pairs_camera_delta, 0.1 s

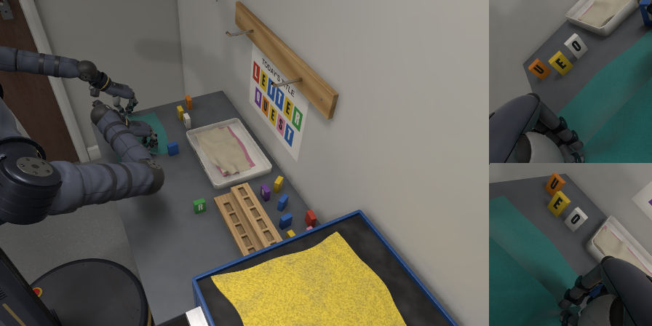R -369 -64 1384, -3 69 72, 79 -43 44, 6, tips 14 42 122, 20 55 126, 4 70 124, -12 59 122, -28 82 109. L -458 -198 1509, -3 69 72, -96 19 -22, 0, tips 16 -36 123, 20 -49 125, 4 -47 124, -12 -46 122, -27 -88 110. Base. Camera 1011, 4 -69 -72

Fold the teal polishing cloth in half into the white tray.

R: position x=+1 y=-4 z=-5 grip=-6 thumb thumb_x=+3 thumb_y=+14 thumb_z=-6 index index_x=+0 index_y=-13 index_z=-5 middle middle_x=+0 middle_y=+1 middle_z=+0 ring ring_x=+0 ring_y=+0 ring_z=+0 little little_x=+0 little_y=+0 little_z=+0 | L: position x=+0 y=-5 z=-4 thumb thumb_x=+2 thumb_y=-18 thumb_z=-7 index index_x=-1 index_y=+14 index_z=-6 middle middle_x=+1 middle_y=+4 middle_z=-2 ring ring_x=+0 ring_y=-1 ring_z=+0 little little_x=+0 little_y=-2 little_z=-1
